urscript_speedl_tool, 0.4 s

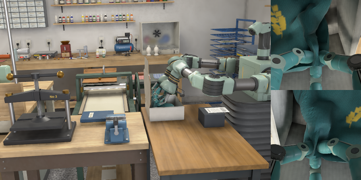R 108 534 1724, -52 85 -10, -12 -18 -98, 4, tips 0 -9 144, 9 5 142, -10 5 143. L 116 535 1613, -52 85 2, 26 18 -95, 5, tips 0 11 144, 9 -6 143, -8 -5 143. Base. Camera 622, -1 27 96, 100 3 0

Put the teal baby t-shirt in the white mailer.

speedl(in_tool([-0.018, 0.000, 0.043, -0.01, -0.05, 0.02]), a=5) # right
rq_move(223) # right
set_thumb([0.000, 0.000, 0.000]) # right
set_index([0.000, 0.000, 0.000]) # right
set_middle([0.000, 0.000, 0.000]) # right
speedl(in_tool([-0.016, -0.005, 0.043, 0.00, -0.05, 0.01]), a=5) # left
rq_move(225) # left
set_thumb([0.000, 0.000, 0.000]) # left
set_index([0.000, 0.000, 0.000]) # left
set_middle([0.000, 0.000, 0.000]) # left
set_base([0.000, 0.000, 0.000])
